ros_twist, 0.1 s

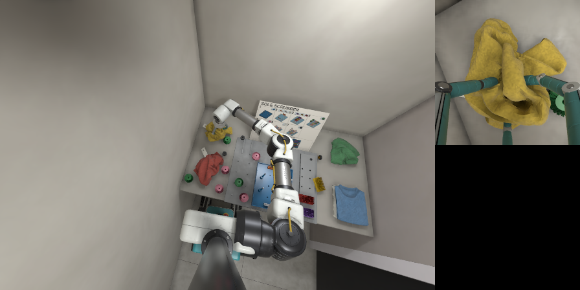R 640 106 833, 22 10 -97, -80 -56 -24, 44, tips 0 -25 199, 25 15 200, -28 16 200. Base. Camera 45 6 1920, 40 7 -92, 16 -99 0

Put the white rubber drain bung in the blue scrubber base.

twist: {linear: {x: 0.000, y: 0.000, z: 0.000}, angular: {x: 0.00, y: 0.00, z: 0.00}}
gripper: {position: 0.035}
thumb: {thumb_x: 0.000, thumb_y: 0.015, thumb_z: 0.000}
index: {index_x: -0.020, index_y: -0.011, index_z: 0.000}
middle: {middle_x: 0.015, middle_y: -0.008, middle_z: 0.000}
cmd_vel: {linear: {x: 0.000, y: 0.000}, angular: {z: 0.00}}
